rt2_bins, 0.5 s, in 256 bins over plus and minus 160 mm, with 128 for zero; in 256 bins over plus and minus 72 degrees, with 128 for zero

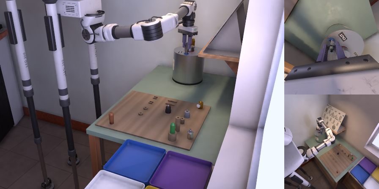R 668 309 239, 0 0 -100, -89 45 0, 26. Base. Camera 1095 -1257 741, -37 81 -46, 91 41 0

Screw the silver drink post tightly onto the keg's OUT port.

0 128 128 120 128 128 128 226 128 128 128
